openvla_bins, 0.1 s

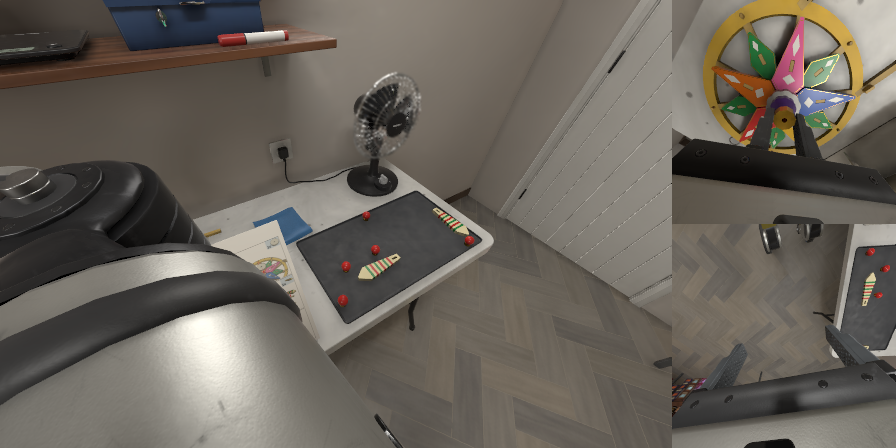R 338 51 134, 0 70 72, -66 -54 52, 110. L -533 88 612, 0 70 71, 89 33 -32, 28. Base. Head 49 46. Camera 1333, 0 -70 -72

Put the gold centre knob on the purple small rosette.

128 128 128 128 128 128 255 128 129 128 128 128 128 0 128 128 128 128 128
